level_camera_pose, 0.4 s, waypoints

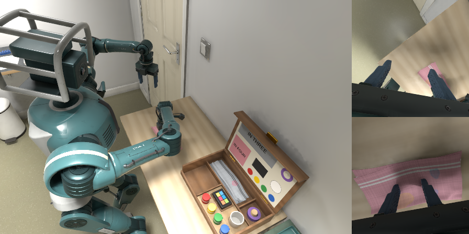R -49 930 807, 0 100 0, 43 0 -90, 46. L -146 732 1019, 0 100 0, 91 0 -42, 80. Base. Camera 944, 0 70 72, 100 0 0
R488733452500600500543500410046 L463683505500600500591500458080 B500500500

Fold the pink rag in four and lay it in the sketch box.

R488733452500600500541500409034
